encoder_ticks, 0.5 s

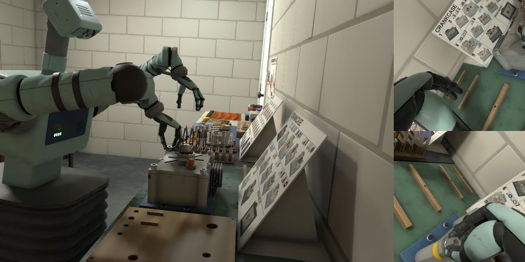R joints 114 14 -77 105 94 -101 128, 366 173 981, 0 1 -100, 92 39 0, 10, tips 13 27 104, 19 48 106, 3 51 105. L joints -32 93 71 129 125 -90 54, 365 361 1093, 0 0 -100, -98 19 0, 66, tips 13 0 105, 20 -79 106, 5 -78 105. Torso joints 201. Camera 741 -872 1241, -26 95 -18, 96 28 6
3347,2204,1168,3244,3119,899,3499,10,13,27,104,19,48,106,3,51,105,1687,3111,2860,3517,3473,1022,2661,66,13,0,105,20,-79,106,5,-78,105,201

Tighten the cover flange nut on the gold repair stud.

3489,2127,1082,3139,3326,808,3833,0,14,39,100,18,39,103,3,44,102,1688,3112,2861,3518,3474,1022,2662,66,13,0,105,20,-79,106,6,-79,105,201
